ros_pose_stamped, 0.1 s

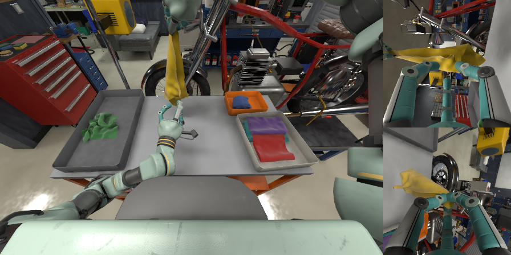R 597 58 1364, 65 35 -67, 76 -35 55, 0, tips 0 -7 146, 7 1 145, -9 6 147. L 486 64 1126, 99 -13 9, 1 -50 -86, 37, tips 0 27 147, 23 -13 146, -23 -13 146. Base. Head 0 52. Camera 101 0 1487, 61 0 -79, 0 -100 0
right_pose: {position: {x: 0.5969, y: 0.0580, z: 1.3643}, orientation: {x: 0.718, y: 0.566, z: 0.399, w: 0.072}}
right_gripper: {position: 0.0002}
right_thumb: {thumb_x: 0.0000, thumb_y: -0.0068, thumb_z: 0.1461}
right_index: {index_x: 0.0069, index_y: 0.0013, index_z: 0.1450}
right_middle: {middle_x: -0.0086, middle_y: 0.0060, middle_z: 0.1465}
left_pose: {position: {x: 0.4859, y: 0.0643, z: 1.1258}, orientation: {x: -0.562, y: 0.374, z: -0.661, w: 0.329}}
left_gripper: {position: 0.0368}
left_thumb: {thumb_x: 0.0000, thumb_y: 0.0267, thumb_z: 0.1469}
left_index: {index_x: 0.0226, index_y: -0.0129, index_z: 0.1461}
left_middle: {middle_x: -0.0230, middle_y: -0.0131, middle_z: 0.1464}
base: {forward: 0.0000, left: 0.0000, turn_left: 0.000}
head: {pan: 0.000, tilt: 0.907}

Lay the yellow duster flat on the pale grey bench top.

right_pose: {position: {x: 0.5967, y: 0.0579, z: 1.3645}, orientation: {x: 0.718, y: 0.566, z: 0.399, w: 0.072}}
right_gripper: {position: 0.0000}
right_thumb: {thumb_x: 0.0000, thumb_y: -0.0022, thumb_z: 0.1438}
right_index: {index_x: 0.0027, index_y: 0.0011, index_z: 0.1425}
right_middle: {middle_x: -0.0028, middle_y: 0.0016, middle_z: 0.1426}
left_pose: {position: {x: 0.5073, y: 0.0519, z: 1.1283}, orientation: {x: -0.588, y: 0.338, z: -0.635, w: 0.370}}
left_gripper: {position: 0.0372}
left_thumb: {thumb_x: 0.0000, thumb_y: 0.0261, thumb_z: 0.1461}
left_index: {index_x: 0.0229, index_y: -0.0130, index_z: 0.1462}
left_middle: {middle_x: -0.0233, middle_y: -0.0132, middle_z: 0.1465}
head: {pan: -0.001, tilt: 0.907}
